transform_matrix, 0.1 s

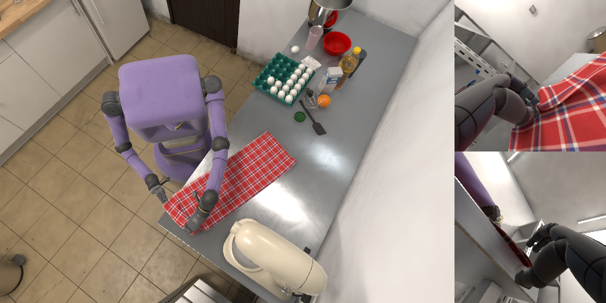R 610 -84 895, 92 38 0, 1 -2 100, 50, tips 17 8 105, 26 73 106, 7 73 106. L 765 25 921, 21 -20 -96, -65 70 -30, 0, tips 16 -31 106, 26 -45 106, 7 -45 106. Camera 917 150 2161, -37 9 -92, 21 98 1
right matrix: -0.384 0.005 0.923 0.610 0.923 -0.018 0.384 -0.084 0.018 1.000 0.002 0.895; gripper: 0.050; thumb: 0.017 0.008 0.105; index: 0.026 0.073 0.106; middle: 0.007 0.073 0.106
left matrix: -0.728 -0.651 0.214 0.765 -0.685 0.699 -0.204 0.025 -0.017 -0.295 -0.955 0.921; gripper: 0.000; thumb: 0.016 -0.031 0.106; index: 0.026 -0.045 0.106; middle: 0.007 -0.045 0.106

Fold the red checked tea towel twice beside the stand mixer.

right matrix: -0.362 0.003 0.932 0.617 0.932 -0.009 0.362 -0.081 0.009 1.000 0.000 0.895
left matrix: -0.729 -0.650 0.215 0.765 -0.685 0.700 -0.204 0.023 -0.017 -0.296 -0.955 0.921; thumb: 0.021 -0.065 0.086; index: 0.026 -0.024 0.092; middle: 0.007 -0.033 0.100
